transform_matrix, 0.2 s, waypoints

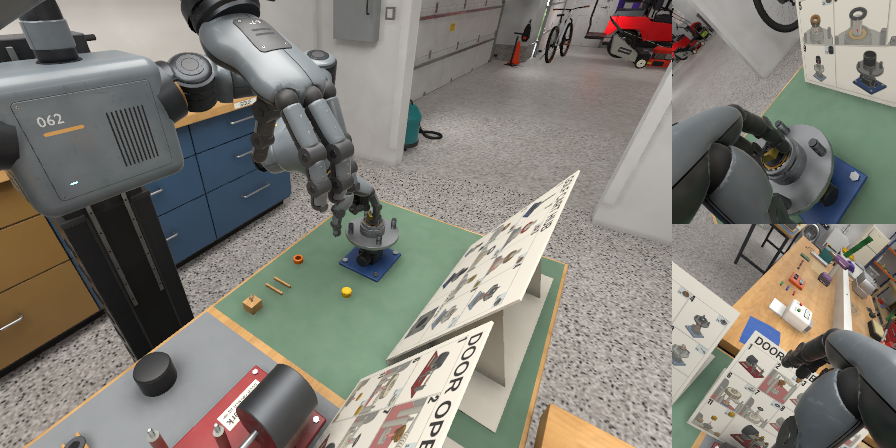R 612 21 404, 0 0 -100, 100 0 0, 96, tips 17 -13 122, 29 106 123, 6 107 125, -18 107 121. L 496 292 135, 1 2 -100, -32 -95 -2, 50, tips 16 -1 123, 28 -93 125, 6 -44 75, -13 -40 66. Camera 843 -200 554, -52 63 -57, 77 63 0
right matrix: 0.000 1.000 -0.002 0.612 1.000 0.000 0.000 0.021 0.000 -0.002 -1.000 0.404; gripper: 0.096; thumb: 0.017 -0.013 0.122; index: 0.029 0.106 0.123; middle: 0.006 0.107 0.125; ring: -0.018 0.107 0.121
left matrix: 0.947 -0.320 0.012 0.496 -0.320 -0.947 0.019 0.292 0.005 -0.022 -1.000 0.135; gripper: 0.050; thumb: 0.016 -0.001 0.123; index: 0.028 -0.093 0.125; middle: 0.006 -0.044 0.075; ring: -0.013 -0.040 0.066

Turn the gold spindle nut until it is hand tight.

right matrix: -0.001 1.000 -0.001 0.611 1.000 0.001 0.000 0.021 0.000 -0.001 -1.000 0.405
left matrix: 0.950 -0.313 0.009 0.480 -0.314 -0.949 0.020 0.290 0.002 -0.022 -1.000 0.135; gripper: 0.048; thumb: 0.016 -0.002 0.123; index: 0.027 -0.088 0.125
